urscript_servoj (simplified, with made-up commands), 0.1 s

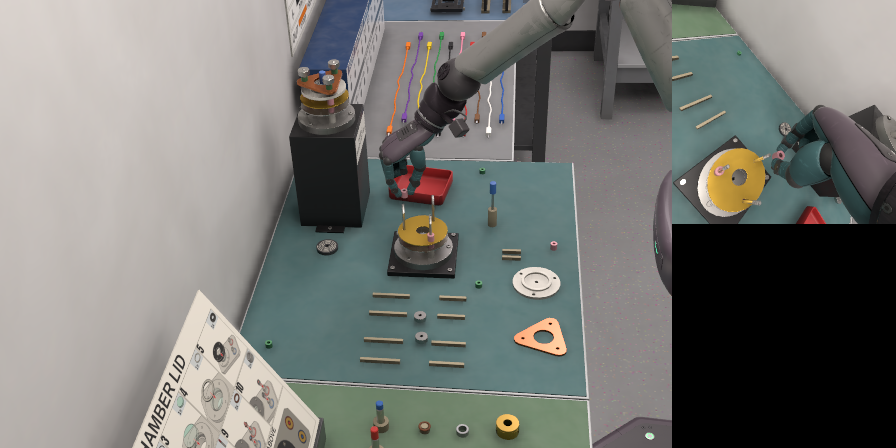R joints 12 36 -4 97 59 28 -86, 606 -57 155, 0 0 -100, 92 39 0, 1, tips 15 35 124, 16 57 125, 7 45 63, -11 42 56, -22 42 51. Torso joints 756. Base. Camera 308 1378 1180, 23 -77 -60, -97 -23 -8
servoj([0.2084, 0.6323, -0.0639, 1.6970, 1.0254, 0.4895, -1.5002])
rq_move(252)
set_thumb([0.015, 0.035, 0.124])
set_index([0.016, 0.057, 0.125])
set_middle([0.007, 0.045, 0.063])
set_ring([-0.011, 0.042, 0.056])
set_little([-0.022, 0.042, 0.051])
set_torso([0.756])
set_base([0.000, 0.000, 0.0000])

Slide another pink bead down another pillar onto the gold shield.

servoj([0.2003, 0.6423, -0.0524, 1.6974, 1.0352, 0.4694, -1.5014])
rq_move(255)
set_thumb([0.016, 0.044, 0.122])
set_index([0.018, 0.048, 0.122])
set_middle([0.007, 0.045, 0.062])
set_ring([-0.011, 0.043, 0.056])
set_little([-0.021, 0.042, 0.051])
